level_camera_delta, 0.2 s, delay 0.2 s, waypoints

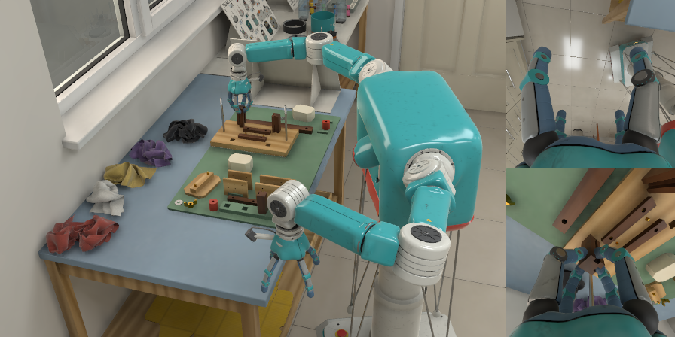R -110 1113 2007, -1 100 -3, -37 -3 -93, 16, tips 0 -16 122, 14 0 123, 0 14 122, -17 0 123. L 29 1005 1024, 0 100 0, -54 0 84, 126, tips 0 73 123, 73 0 123, 0 -73 123, -73 0 123. Base. Camera 1224, -3 57 82, 100 6 0

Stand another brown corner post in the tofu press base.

R500505499500500500485t499515492i487493494m495495498r521494488 L500499500500500500500 B500500500
